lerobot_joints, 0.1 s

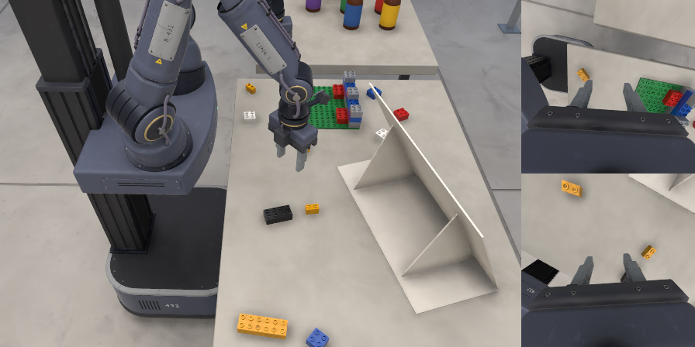R joints -44 35 -44 121 7 35 135, 378 -166 90, 0 0 -100, 70 -71 -1, 53. L joints 16 15 16 130 -38 41 -54, 327 235 107, 0 0 -100, 99 12 0, 55. Torso joints 455. Base. Camera 328 -894 851, -2 67 -75, 100 3 0
{"right_j1.pos": -44.1, "right_j2.pos": 35.4, "right_j3.pos": -43.9, "right_j4.pos": 120.7, "right_j5.pos": 7.1, "right_j6.pos": 34.5, "right_j7.pos": 135.2, "right_grip.pos": 49, "left_j1.pos": 16.4, "left_j2.pos": 15.1, "left_j3.pos": 15.9, "left_j4.pos": 130.1, "left_j5.pos": -37.9, "left_j6.pos": 41.3, "left_j7.pos": -54.1, "left_grip.pos": 50, "t1.pos": 454.7, "forward.pos": 0.0, "left.pos": 0.0, "turn_left.pos": 0.0}

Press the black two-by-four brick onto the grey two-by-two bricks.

{"right_j1.pos": -42.0, "right_j2.pos": 34.2, "right_j3.pos": -47.7, "right_j4.pos": 123.0, "right_j5.pos": 8.4, "right_j6.pos": 32.6, "right_j7.pos": 137.6, "right_grip.pos": 53, "left_j1.pos": 16.4, "left_j2.pos": 15.1, "left_j3.pos": 15.9, "left_j4.pos": 130.1, "left_j5.pos": -38.0, "left_j6.pos": 41.3, "left_j7.pos": -54.0, "left_grip.pos": 50, "t1.pos": 454.7, "forward.pos": 0.1, "left.pos": 0.0, "turn_left.pos": 0.0}
